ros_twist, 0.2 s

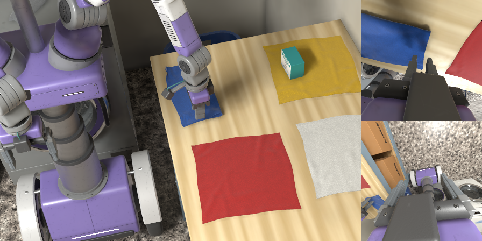R 484 3 1109, 0 0 -100, 0 -100 0, 94. L 272 444 925, -10 -1 -100, 99 7 -10, 26. Camera 1455 299 2232, -66 5 -75, 18 98 -10

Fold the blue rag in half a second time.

right_twist: {linear: {x: 0.000, y: 0.000, z: 0.000}, angular: {x: 0.00, y: 0.00, z: 0.00}}
right_gripper: {position: 0.094}
left_twist: {linear: {x: -0.010, y: -0.010, z: -0.102}, angular: {x: 0.00, y: 0.00, z: 0.07}}
left_gripper: {position: 0.026}
